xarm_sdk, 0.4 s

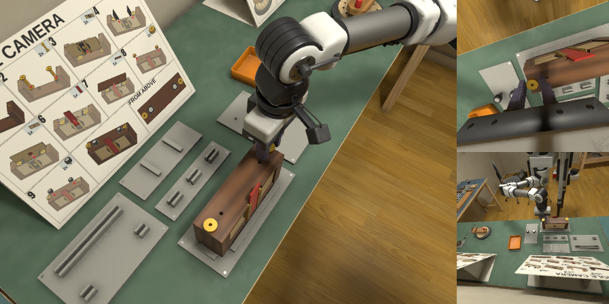R 620 151 101, 0 0 -100, -27 96 0, 28. Camera 381 416 636, 43 -31 -85, -58 -81 1
arm.set_servo_cartesian([620.4, 150.7, 100.6, -180.0, 0.0, -164.1])
arm.set_gripper_position(214)

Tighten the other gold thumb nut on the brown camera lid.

arm.set_servo_cartesian([620.8, 149.9, 100.9, -180.1, 0.0, -125.1])
